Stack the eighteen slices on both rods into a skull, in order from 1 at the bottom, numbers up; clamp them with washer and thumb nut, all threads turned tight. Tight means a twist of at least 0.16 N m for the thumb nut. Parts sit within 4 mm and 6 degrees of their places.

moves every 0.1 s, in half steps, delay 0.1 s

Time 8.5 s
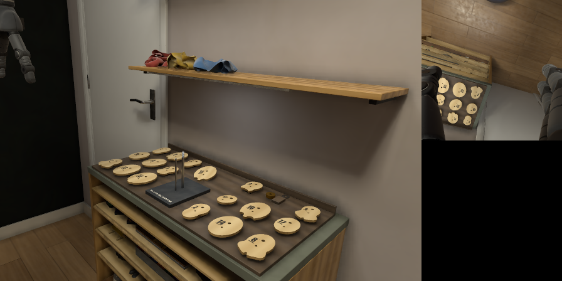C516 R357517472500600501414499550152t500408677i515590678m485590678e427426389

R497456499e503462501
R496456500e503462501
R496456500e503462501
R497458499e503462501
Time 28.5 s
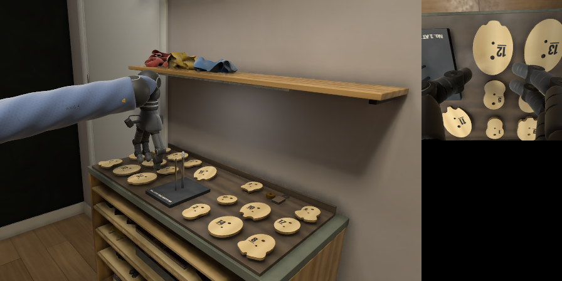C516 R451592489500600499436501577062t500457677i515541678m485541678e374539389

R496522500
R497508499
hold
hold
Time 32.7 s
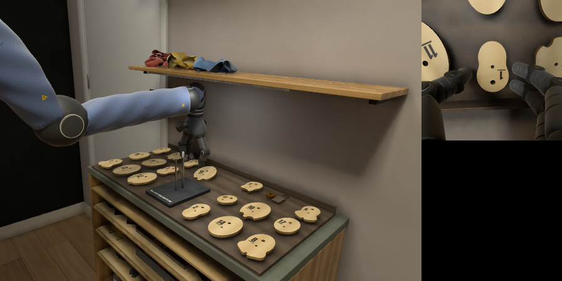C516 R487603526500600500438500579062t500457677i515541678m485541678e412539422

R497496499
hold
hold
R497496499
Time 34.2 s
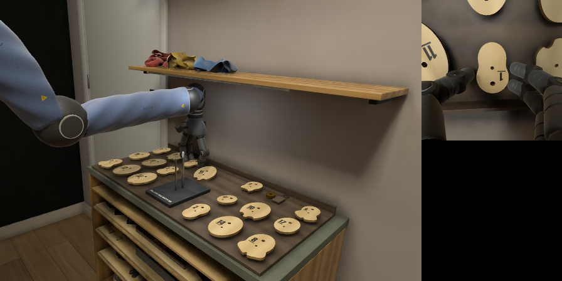C516 R487603526500600500438500579055t500461677i515538678m485538678e412540422

Rt500505500i500495500m500495500
Rt500500499i500495500m500501500
Rt500501500i500500501m500499500
R497494499t500506498i500497499m500496499
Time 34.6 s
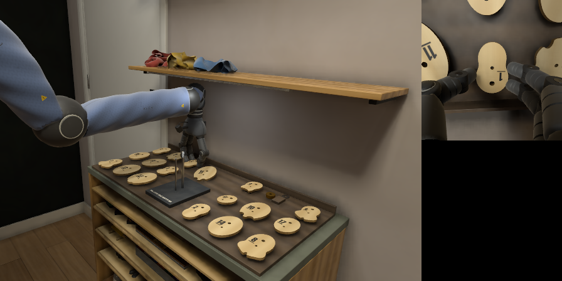C516 R487603526500600500438500579047t500464677i515533678m485535678e412540422

R497486499t500512497i500493498m500491498
R497476499t500515496i500489497m500488497
R497474499
R497480499
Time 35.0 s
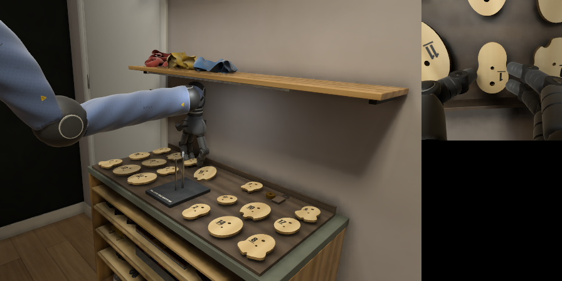C516 R487601526500600501438500579045t500466676i515532678m485534678e411540422

hold
hold
hold
B497501500
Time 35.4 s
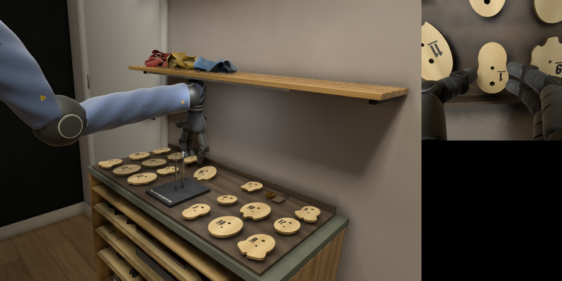C516 R487599526500600501438500579045t500466676i515532678m485534678e411540423

B487502500
B474505500
B461507500
B450509500
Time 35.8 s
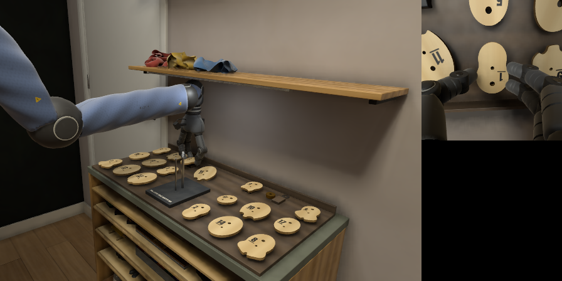C516 R484600522500600500438500579045t500466676i515532678m485534678e407540418

B443510501
B440511501
B440511500
B443511500
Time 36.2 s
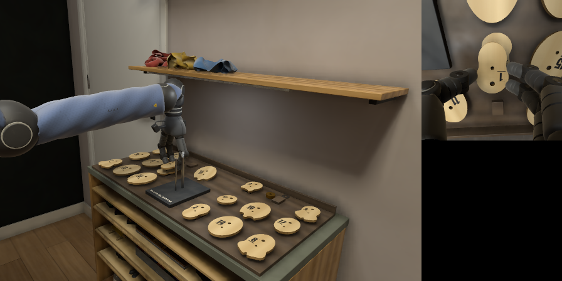C516 R467598503500600501438500579045t500466676i515532678m485534678e391540400

B451510500
B461507500
B474505500
R501500502 B487502500
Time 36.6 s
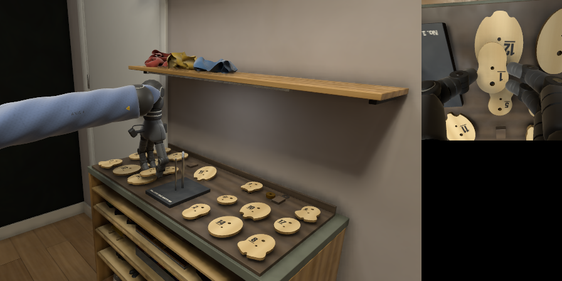C516 R454598487500600501438500579045t500466676i515532678m485534678e378539385

hold
hold
hold
hold
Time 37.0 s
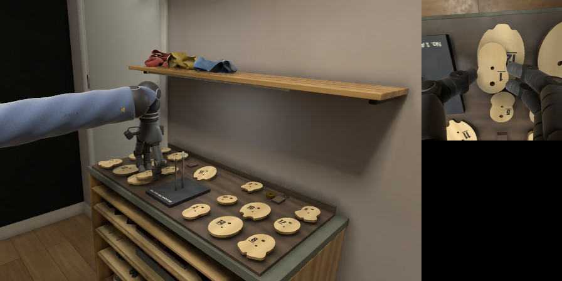C516 R452599485500600500438500579045t500466676i515532678m485534678e376539382

hold
hold
hold
hold
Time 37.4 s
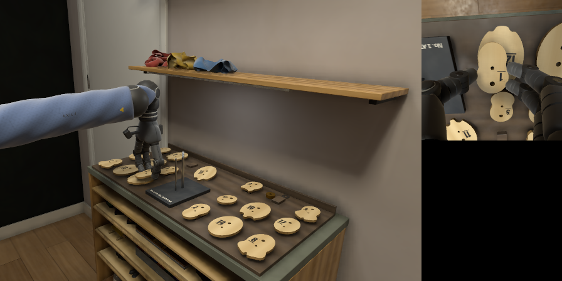C516 R452598485500600501438500579045t500466676i515532678m485534678e376540382

R501478497
R504454494
R508426489
R513408485500498500500
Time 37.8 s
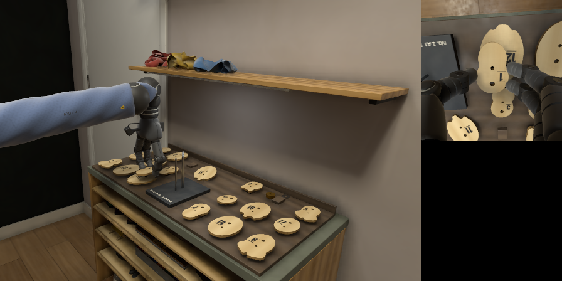C516 R453594485500600501438500579045t500466676i515532678m485534678e375539383

R520396482
R531398476498496501500
R548418466497496499500
R563444455497496499500
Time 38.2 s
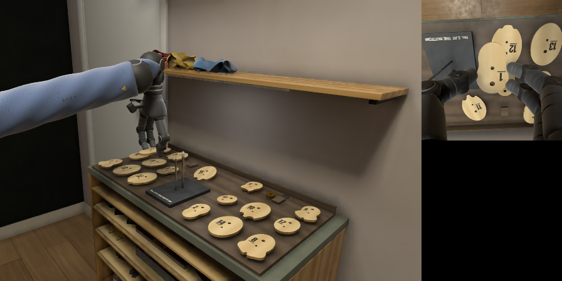C516 R458574481500600501437499578045t500466676i515532678m485534678e374537388

R568470448498496501500
R569486449498496501500
R559498456497496499500
R544500466499496498500
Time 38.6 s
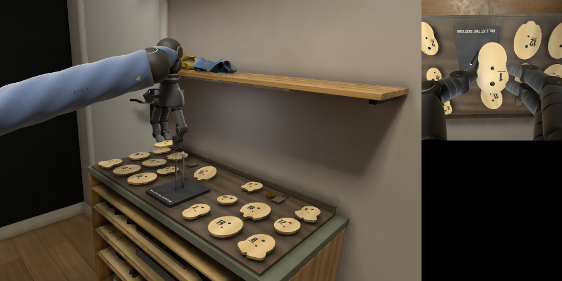C516 R472567471499600501434499575045t500466676i515532678m485534678e381534388

R525504479
R508508489
R500506496
R497500499
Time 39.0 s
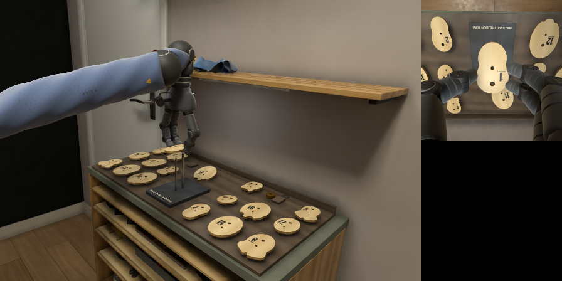C516 R479569466500600501433499574045t500466676i515532678m485534678e385533385

hold
hold
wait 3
R496496497
hold
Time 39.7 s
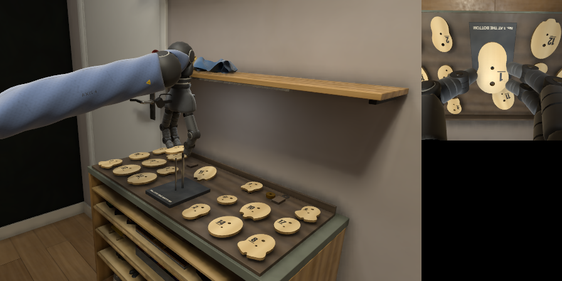C516 R479570466500600500433500574045t500466676i515532678m485534678e385533385

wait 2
R496496502
R493496503
R493498503
R496500502
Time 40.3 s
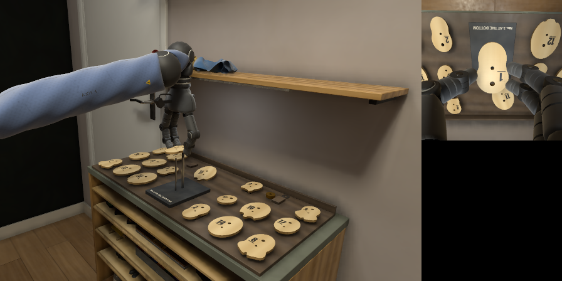C516 R479570466500600500433500574045t500466676i515532678m485534678e385533385

R497502499
R497504499
R497506499
R497506499
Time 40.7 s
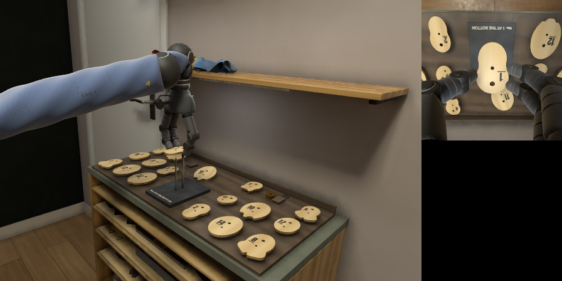C516 R478571466500600500433500574045t500466676i515532678m485534678e385534385

R496504497
hold
hold
Ri500489497
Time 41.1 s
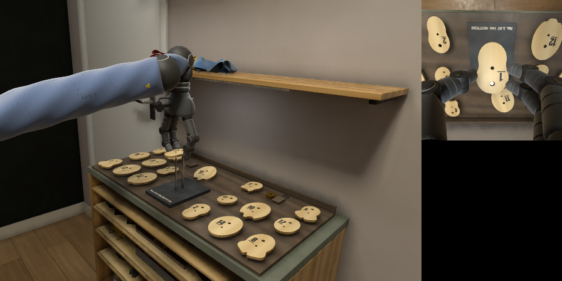C516 R478572466500600500433500574045t500466676i515532678m485534678e385534384

hold
R497502499
R497510499
R497518499
R497520499
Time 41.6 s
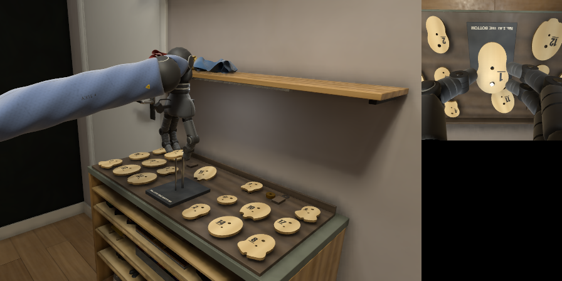C516 R478574466500600500433500574045t500466676i515532678m485534678e385534384

R497530499
R497544499
R498556501
R498562501
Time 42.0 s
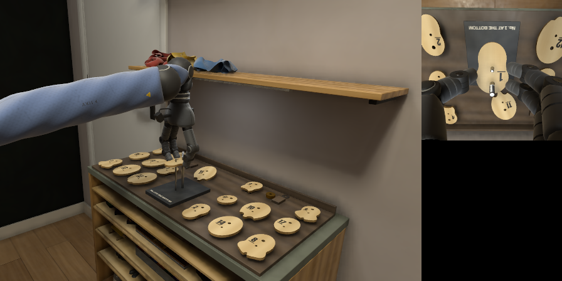C516 R478581466500600500433500574045t500466676i515532678m485534678e386535381

R497562499
R497556499
R497544499
R497528499
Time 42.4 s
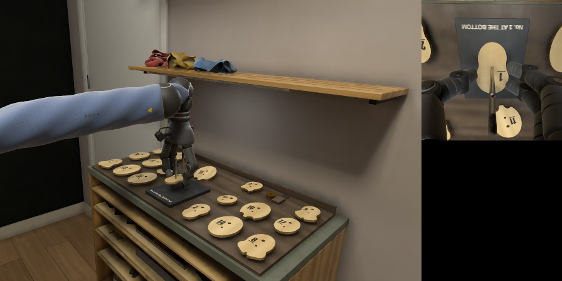C516 R478594466500600500433500574044t500466676i515532678m485534678e388537377

R496514500
hold
hold
hold
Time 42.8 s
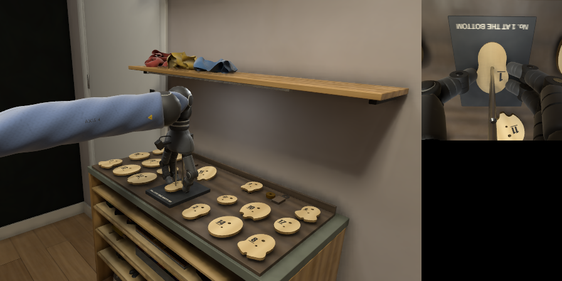C516 R478600466500600500433500574044t500466676i515532678m485534678e388537375

Rt500506499i500495499m500495499
Rt500501500i500499500m500499500
Rt500499500i500502500m500502500
Rt500498500i500503500m500503500
Rt500497500i500504500m500504500
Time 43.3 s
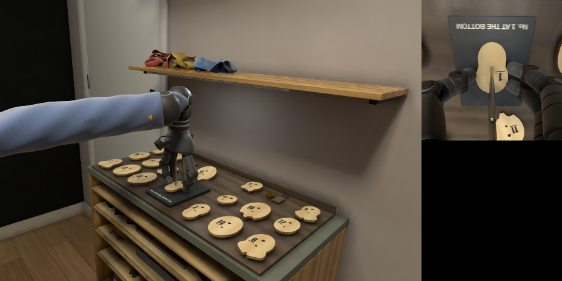C516 R478600466500600500433500574048t500464676i515533678m485535678e388537375

Rt500493500i500508500m500507500
Rt500493500m500505500
Rt500495500m500504500
hold
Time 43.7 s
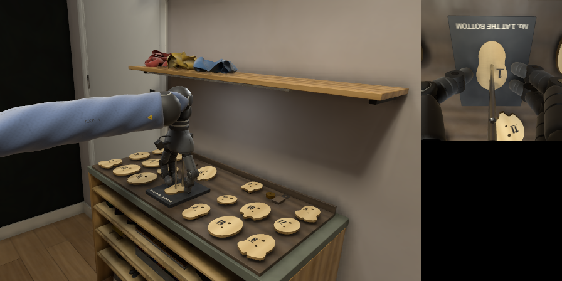C516 R478600466500600500433500574059t500458676i515539678m485540678e388537375

hold
R497486499i500501500
R497470499
R497446499
R497424499
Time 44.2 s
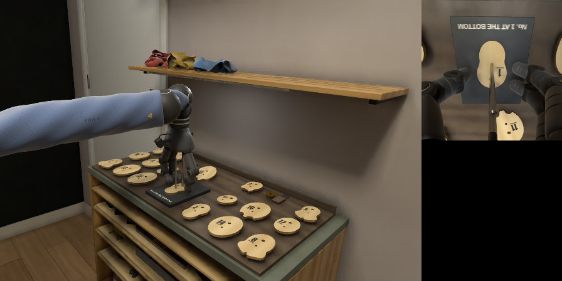C516 R478597466500600501433500574063t500457676i515542678m485542678e388537376

R497408499
R497402499
R497408499
R497420499
